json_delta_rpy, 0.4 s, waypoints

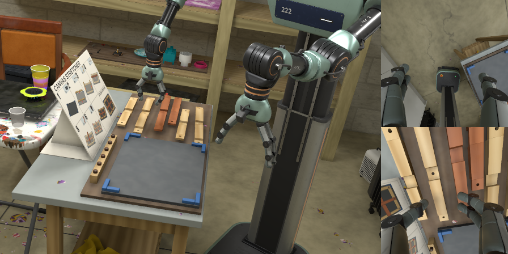R 177 -556 115, 0 1 -100, -37 93 1, 54, tips 0 -39 146, 12 32 147, -12 32 147. L 639 92 339, 0 0 -100, 0 -100 0, 126, tips 0 75 145, 12 -74 147, -12 -74 147. Base. Camera 1587 484 891, -77 -45 -45, -56 82 13

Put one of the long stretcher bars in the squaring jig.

{"right": {"position": {"x": -61.9, "y": -62.6, "z": -39.1}, "rotation": {"roll": -0.2, "pitch": 0.1, "yaw": 7.8}, "grip": 0.32, "thumb": {"thumb_x": 0.0, "thumb_y": 10.4, "thumb_z": -1.2}, "index": {"index_x": 0.0, "index_y": -6.5, "index_z": -1.2}, "middle": {"middle_x": 0.0, "middle_y": -6.5, "middle_z": -1.2}}, "left": {"position": {"x": -0.1, "y": 0.1, "z": 0.1}, "rotation": {"roll": 0.0, "pitch": -0.1, "yaw": 0.0}}}
